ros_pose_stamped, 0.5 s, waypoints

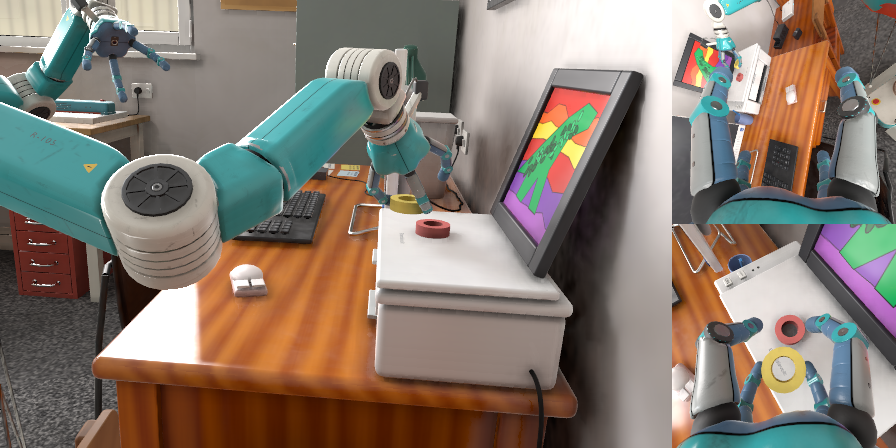R 614 -475 215, 69 17 -70, -33 -79 -51, 65, tips 0 -39 123, 39 0 124, 0 39 123, -40 0 123. L 420 91 360, -1 -83 -55, -100 3 -2, 126, tips 0 73 123, 73 0 123, 0 -73 123, -73 0 123. Camera 5 -1009 384, 63 73 -28, 76 -64 4
right_pose: {position: {x: 0.6140, y: -0.4746, z: 0.2152}, orientation: {x: -0.886, y: 0.258, z: -0.333, w: 0.193}}
right_gripper: {position: 0.0645}
right_thumb: {thumb_x: 0.0000, thumb_y: -0.0387, thumb_z: 0.1231}
right_index: {index_x: 0.0392, index_y: 0.0000, index_z: 0.1235}
right_middle: {middle_x: 0.0000, middle_y: 0.0393, middle_z: 0.1234}
right_ring: {ring_x: -0.0399, ring_y: 0.0000, ring_z: 0.1232}
left_pose: {position: {x: 0.4203, y: 0.0912, z: 0.3599}, orientation: {x: 0.612, y: -0.633, z: 0.336, w: 0.334}}
left_gripper: {position: 0.1261}
left_thumb: {thumb_x: 0.0000, thumb_y: 0.0727, thumb_z: 0.1231}
left_index: {index_x: 0.0728, index_y: 0.0000, index_z: 0.1231}
left_middle: {middle_x: 0.0000, middle_y: -0.0728, middle_z: 0.1231}
left_ring: {ring_x: -0.0728, ring_y: 0.0000, ring_z: 0.1231}

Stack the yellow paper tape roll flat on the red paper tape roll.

right_pose: {position: {x: 0.6180, y: -0.4826, z: 0.2141}, orientation: {x: -0.885, y: 0.261, z: -0.334, w: 0.191}}
right_gripper: {position: 0.0499}
right_thumb: {thumb_x: 0.0000, thumb_y: -0.0384, thumb_z: 0.1230}
right_index: {index_x: 0.0389, index_y: 0.0000, index_z: 0.1235}
right_middle: {middle_x: 0.0000, middle_y: 0.0306, middle_z: 0.1222}
right_ring: {ring_x: -0.0314, ring_y: 0.0000, ring_z: 0.1222}
left_pose: {position: {x: 0.4203, y: 0.0912, z: 0.3600}, orientation: {x: 0.612, y: -0.633, z: 0.336, w: 0.334}}
